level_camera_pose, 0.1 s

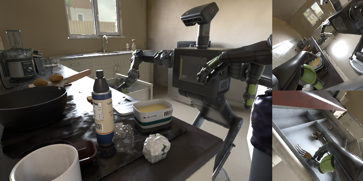R -110 423 1092, 4 100 -3, -80 5 59, 7, tips 15 35 124, 24 57 126, 6 57 125, -10 41 60, -22 40 54. L 222 128 381, -19 95 25, 46 31 -83, 96, tips 15 12 123, 21 -106 124, 4 -107 125, -13 -107 122, -28 -104 103. Camera 445, -1 31 95, 100 2 0
R473606523504600497420505559007t500500500i500500500m500500500r500500500l500500500 L555532345481595525546531417096t500500500i500500500m500500500r500500500l500500500

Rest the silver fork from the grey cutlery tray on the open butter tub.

Li500499499l500499499
